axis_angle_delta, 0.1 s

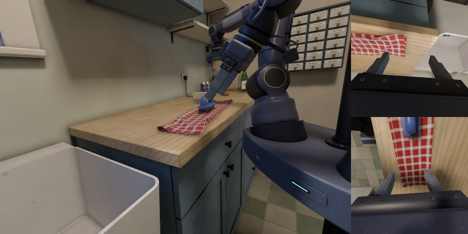R 78 -562 1103, 0 0 -100, 75 -66 0, 66. L 298 -82 1054, 44 -37 -82, 64 77 1, 89. Camera 473 313 1095, -15 -96 -23, -98 17 -8

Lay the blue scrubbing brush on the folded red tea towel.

done
